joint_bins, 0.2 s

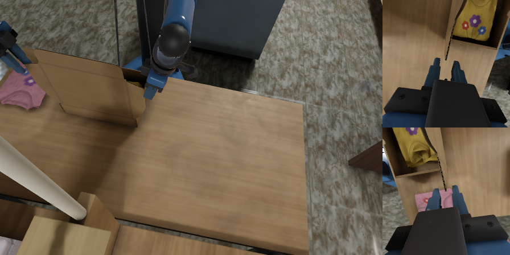R joints 5 39 64 17 -104 -91, 654 -200 251, 0 29 -96, 100 0 0, 26. L joints 5 39 64 18 -104 -91, 653 201 250, 0 -30 -96, -100 -1 0, 26. Torso joints 842. Base. Camera 1125 348 901, -50 0 -87, -17 98 10

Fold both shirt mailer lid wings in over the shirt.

124 126 131 130 129 133 59 123 128 127 128 129 131 60 128 128 128 128
